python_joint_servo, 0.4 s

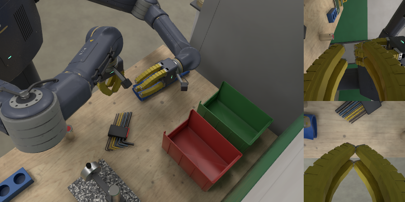R joints 111 14 -108 120 -101 83 -73, 425 9 1072, 0 0 -100, -51 -86 0, 0. L joints 55 34 -61 84 -58 94 -25, 517 53 1074, -51 -86 0, 0 0 100, 27. Camera 729 -487 1929, -15 51 -85, 93 37 6
right.servo_j([1.941, 0.245, -1.881, 2.093, -1.768, 1.444, -1.270])
right.gripper.move(0.000)
left.servo_j([0.958, 0.599, -1.065, 1.472, -1.012, 1.649, -0.428])
left.gripper.move(0.027)

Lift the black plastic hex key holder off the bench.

right.servo_j([1.920, 0.261, -1.895, 2.088, -1.791, 1.441, -1.180])
right.gripper.move(0.040)
left.servo_j([0.989, 0.580, -1.075, 1.385, -1.028, 1.722, -0.479])
left.gripper.move(0.026)
